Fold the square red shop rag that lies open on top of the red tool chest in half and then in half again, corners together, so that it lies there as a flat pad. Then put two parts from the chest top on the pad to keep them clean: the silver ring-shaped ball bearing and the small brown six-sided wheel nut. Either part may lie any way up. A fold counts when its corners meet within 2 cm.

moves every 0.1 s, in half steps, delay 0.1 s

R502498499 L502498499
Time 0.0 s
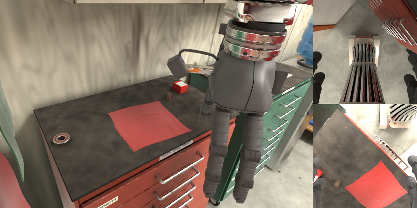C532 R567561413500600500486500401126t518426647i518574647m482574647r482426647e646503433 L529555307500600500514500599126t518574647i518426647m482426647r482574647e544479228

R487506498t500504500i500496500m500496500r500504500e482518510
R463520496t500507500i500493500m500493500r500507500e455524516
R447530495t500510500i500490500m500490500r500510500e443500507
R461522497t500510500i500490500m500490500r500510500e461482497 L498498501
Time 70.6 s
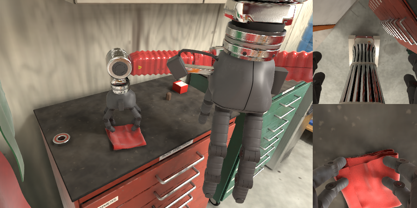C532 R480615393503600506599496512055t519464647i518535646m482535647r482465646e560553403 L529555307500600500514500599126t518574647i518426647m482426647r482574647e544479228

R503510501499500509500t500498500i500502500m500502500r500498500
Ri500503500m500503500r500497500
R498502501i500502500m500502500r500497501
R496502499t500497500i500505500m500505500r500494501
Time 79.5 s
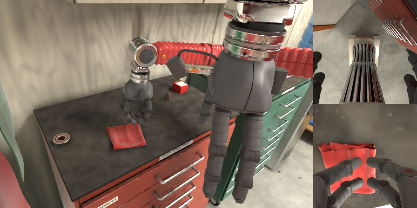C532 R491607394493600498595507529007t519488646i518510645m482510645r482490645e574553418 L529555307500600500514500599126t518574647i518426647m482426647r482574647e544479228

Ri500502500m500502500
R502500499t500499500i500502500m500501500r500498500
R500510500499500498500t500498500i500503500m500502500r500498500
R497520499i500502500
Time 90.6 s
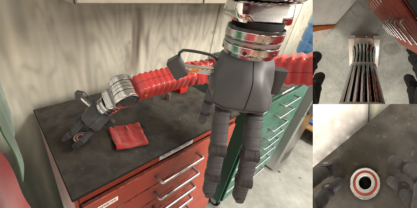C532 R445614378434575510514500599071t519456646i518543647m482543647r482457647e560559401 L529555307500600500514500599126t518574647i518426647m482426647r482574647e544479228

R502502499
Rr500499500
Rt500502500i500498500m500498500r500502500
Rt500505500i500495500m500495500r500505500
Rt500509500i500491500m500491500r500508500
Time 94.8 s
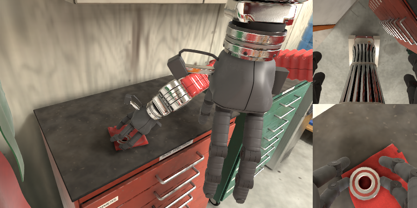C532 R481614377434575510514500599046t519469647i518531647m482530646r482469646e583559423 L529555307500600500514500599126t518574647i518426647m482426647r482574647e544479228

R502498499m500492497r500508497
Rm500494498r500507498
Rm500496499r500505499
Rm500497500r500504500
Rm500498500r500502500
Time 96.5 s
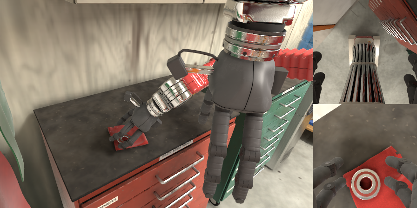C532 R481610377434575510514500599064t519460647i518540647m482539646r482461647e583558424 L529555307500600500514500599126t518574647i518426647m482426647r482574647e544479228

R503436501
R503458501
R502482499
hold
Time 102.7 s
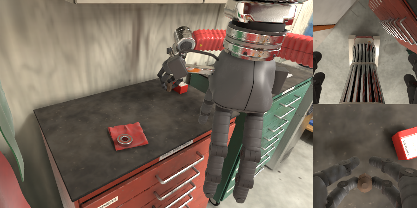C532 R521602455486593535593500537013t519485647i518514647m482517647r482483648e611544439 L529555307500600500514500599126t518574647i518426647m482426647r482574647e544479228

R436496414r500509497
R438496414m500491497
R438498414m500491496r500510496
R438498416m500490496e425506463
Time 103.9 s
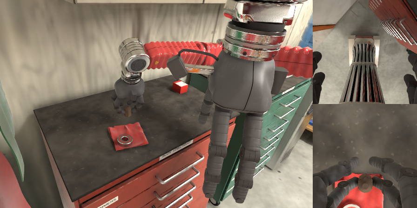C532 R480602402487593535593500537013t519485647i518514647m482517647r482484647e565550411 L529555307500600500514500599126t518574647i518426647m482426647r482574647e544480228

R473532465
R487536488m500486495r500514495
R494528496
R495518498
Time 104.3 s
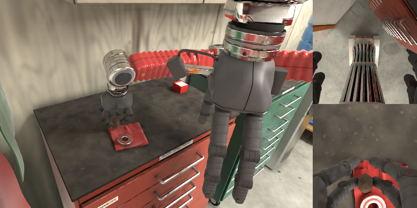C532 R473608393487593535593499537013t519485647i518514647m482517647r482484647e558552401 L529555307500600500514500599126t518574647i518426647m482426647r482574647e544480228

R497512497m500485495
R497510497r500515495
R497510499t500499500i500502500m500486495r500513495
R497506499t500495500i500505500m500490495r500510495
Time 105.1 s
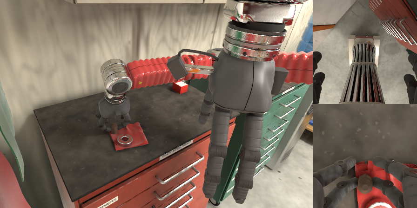C532 R471614392486593535593500537028t519478647i518522647m482517645r482483645e557554399 L529555307500600500514500599126t518574647i518426647m482426647r482574647e544480228

Rm500505500r500496500
Rm500506502r500494502
R502494499m500507503r500493503
R502486499
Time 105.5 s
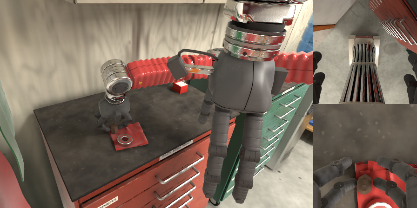C532 R472614392486593535593500537038t519473647i518526647m482521644r482479644e557555399 L529555307500600500514500599126t518574647i518426647m482426647r482574647e544480228

R502476499
R502464499m500502501
R502452499
R503444501
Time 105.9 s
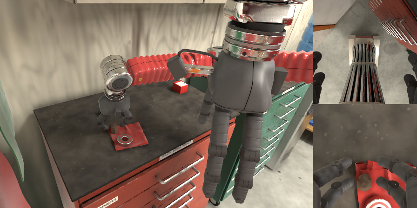C532 R472610392486593535593500537038t519473647i518527647m482526646r482474646e557553400 L529555307500600500514500599126t518574647i518426647m482426647r482574647e544480228

R503444501
R502462499
R502484499
hold
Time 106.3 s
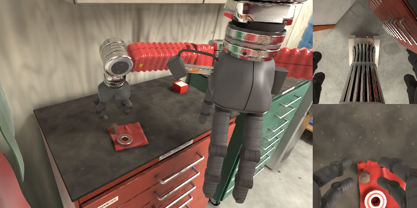C532 R472600392486593535593500537038t519473647i518527647m482527647r482474646e557548401 L529555307500600500514500599126t518574647i518426647m482426647r482574647e544480228

hold
R486502509486498507500
R470508517473498514500
R464510523468498518500
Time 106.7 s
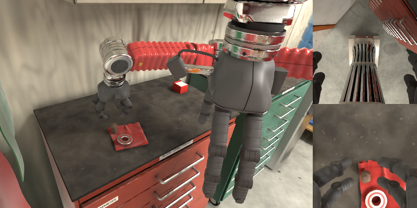C532 R470600393484594531593503537038t519473647i518527647m482527647r482474646e557548401 L529555307500600500514500599126t518574647i518426647m482426647r482574647e544480228

R463512521466498518500
R468516518472498516500
R476526515477498514500
R487540507486498509500
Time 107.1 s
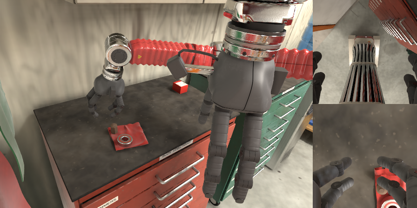C532 R462603397473596509591522536038t519473647i518527647m482527647r482474646e559551403 L529555307500600500514500599126t518574647i518426647m482426647r482574647e544480228

R497546503
R502538499
R504526499
R504516499
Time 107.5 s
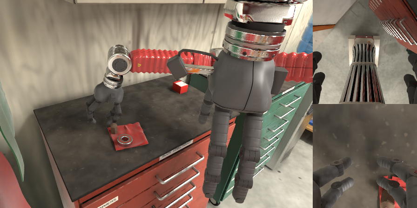C532 R460613397470595503590528535038t519473647i518527647m482527647r482474646e560556403 L529555307500600500514500599126t518574647i518426647m482426647r482574647e544480228

R504512499
R506506500
R510502499
R513500500
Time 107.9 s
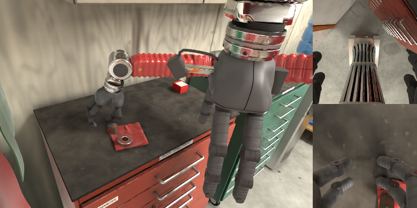C532 R461616397469595503589528535038t519473647i518527647m482526646r482474646e561557403 L529555307500600500514500599126t518574647i518426647m482426647r482574647e544480228

R513500500
R513500500m500503501
R511500500m500504501
hold
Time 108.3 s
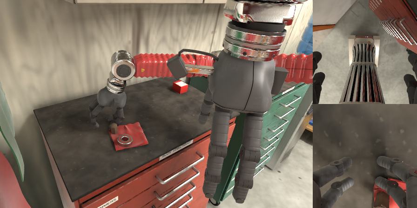C532 R463616397469595503589528535038t519473647i518527647m482524646r482474646e563558405 L529555307500600500514500599126t518574647i518426647m482426647r482574647e544480228

R504498501m500505501
R503492501m500506501
R501484502
R499468503
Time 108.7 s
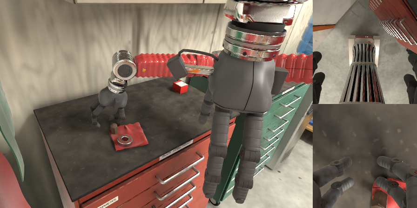C532 R463615397469595503590528535038t519473647i518527647m482526646r482474646e563558406 L529555307500600500514500599126t518574647i518426647m482426647r482574647e544480228

R501454504m500499500
R506438500502500499500
R513434495503500497500m500497500
R518452490514502493500
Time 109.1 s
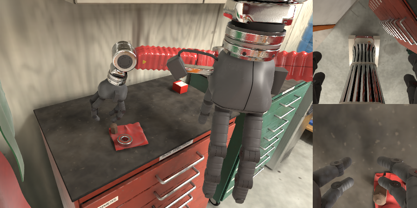C532 R463607398469595504590527535038t519473647i518527647m482529647r482474646e563554407 L529555307500600500514500599126t518574647i518426647m482426647r482574647e544480228

R518474485523502488500
R521488480529502486500
R522490479529502486500
R524492479528502484500
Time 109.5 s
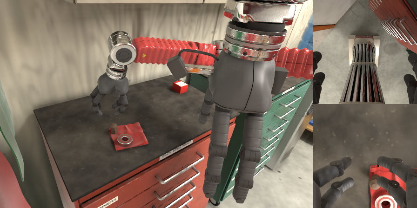C532 R467601396477596517592516537038t519473647i518527647m482527647r482474646e561550405 L529555307500600500514500599126t518574647i518426647m482426647r482574647e544480228

R523494481526502484500
R517496488518502491500
R507496495
hold
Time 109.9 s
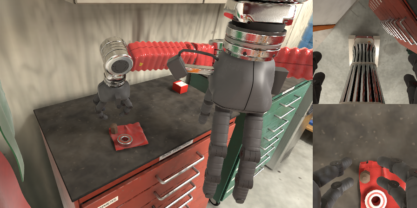C532 R472600392486593534593500537038t519473647i518527647m482527647r482474646e557548401 L529555307500600500514500599126t518574647i518426647m482426647r482574647e544480228

hold
R536484513t500499500i500501500m500501500r500498500
R569472527t500496500i500505500m500505500r500495500
R589466541t500492500i500508500m500508500r500492500
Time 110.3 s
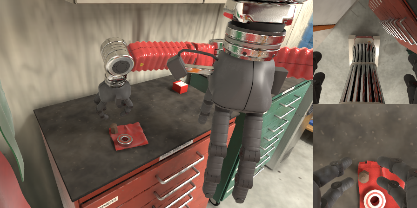C532 R474599393486593535593500537038t519473647i518527647m482527647r482473647e559548403 L528555307500600500514500599126t518574647i518426647m482426647r482574647e544480228

R590468538t500490500i500511500m500511500r500490500
R589468535t500489500i500512500m500512500r500488500
R584470534t500489500i500512500m500512500r500488500
R587468537
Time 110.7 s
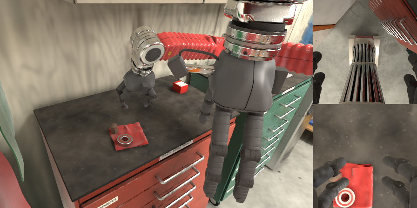C532 R492593401485592535593501537059t519463647i518537647m482537647r482463647e573547419 L529555307500600500514500599126t518574647i518426647m482426647r482574647e544480228

R590468538
R587468535
R580470533
R554480521
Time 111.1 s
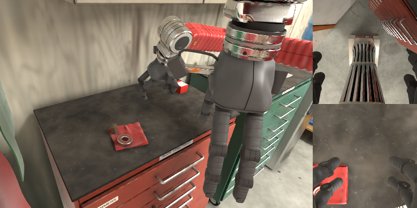C532 R509586409485592535593501537074t519455647i518545647m482545647r482455647e588544430 L529555307500600500514500599126t518574647i518426647m482426647r482574647e544480228

hold
hold
hold
hold
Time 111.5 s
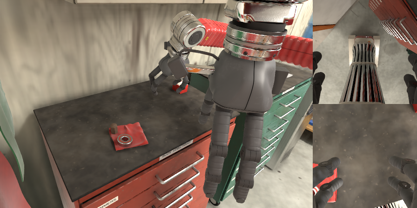C532 R516584411486593535593501537074t519455647i518545647m482545647r482455647e594543433 L529555307500600500514500599126t518574647i518426647m482426647r482574647e544480228

hold
hold
hold
hold
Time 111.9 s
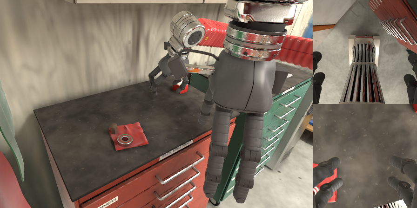C532 R516584411486593535593500537074t519455647i518545647m482545647r482455647e594543433 L529555307500600500514500599126t518574647i518426647m482426647r482574647e544480228

hold
hold
hold
hold
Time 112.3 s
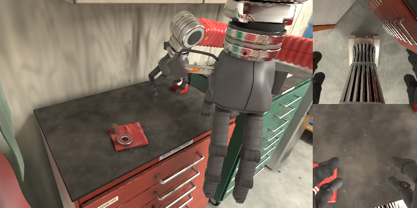C532 R516584411486593535593500537074t519455647i518545647m482545647r482455647e594543433 L529555307500600500514500599126t518574647i518426647m482426647r482574647e544480228

hold
hold
hold
hold
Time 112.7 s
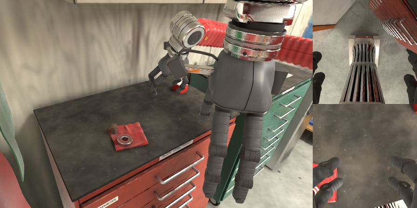C532 R516584411486593535593500537074t519455647i518545647m482545647r482455647e594543433 L529555307500600500514500599126t518574647i518426647m482426647r482574647e544480228

done
